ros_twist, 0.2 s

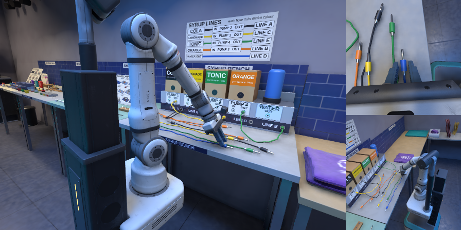R 370 -157 29, 27 -47 -84, -96 -15 -22, 23. Base. Camera -331 -458 348, 72 64 -27, 67 -74 4

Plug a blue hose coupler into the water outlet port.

twist: {linear: {x: 0.009, y: -0.002, z: -0.035}, angular: {x: 0.00, y: 0.00, z: 0.00}}
gripper: {position: 0.023}
cmd_vel: {linear: {x: 0.000, y: 0.000}, angular: {z: 0.00}}
